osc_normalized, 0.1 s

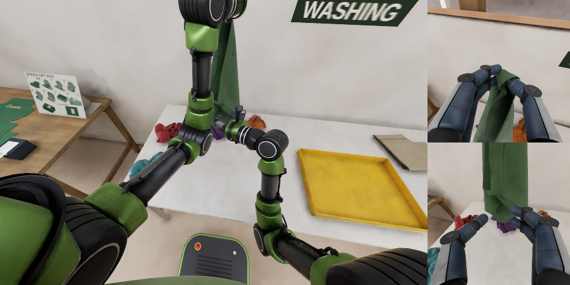R 559 18 387, 90 32 -31, 33 -94 -2, 36, tips 0 -27 146, 12 26 146, -12 26 147. L 743 66 696, 97 20 -14, 20 -98 0, 0, tips 0 6 146, 12 -4 147, -12 -3 147. Base. Head 8 52. Camera 109 10 790, 61 9 -79, 14 -99 0

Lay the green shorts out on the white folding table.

[0.032, 0.042, 0.017, 0.040, 0.012, -0.031, 0.42, 0.000, 0.000, 0.000, 0.000, 0.000, 0.000, 0.000, 0.000, 0.000, 0.000, 0.000, 0.000, 0.000, 0.000, 0.000, 0.99, 0.000, 0.000, 0.000, 0.000, 0.000, 0.000, 0.000, 0.000, 0.000, 0.000, 0.000, 0.000, 0.000, 0.000]
